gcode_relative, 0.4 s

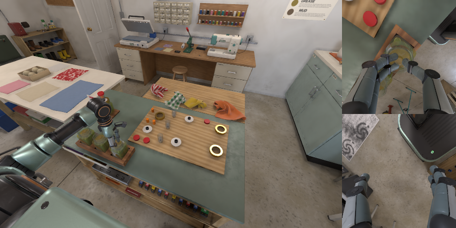R 51 -300 639, -18 -4 -98, 61 78 -15, 126, tips 0 -75 146, 12 74 147, -12 74 147. L 403 452 995, 0 0 -100, -84 -55 0, 6, tips 0 15 145, 12 -10 146, -12 -7 146. Base. Camera 128 31 1588, 67 26 -69, 37 -93 0

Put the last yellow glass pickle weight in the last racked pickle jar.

T2 G91 G1 X0.0 Y0.0 Z0.0 A0.0 B0.0 C0.0 S10.1
T2 M100 (thumb) 0.0 15.6 5.3
T2 M100 (index) 0.0 -16.1 6.9
T2 M100 (middle) 0.0 -9.1 3.0
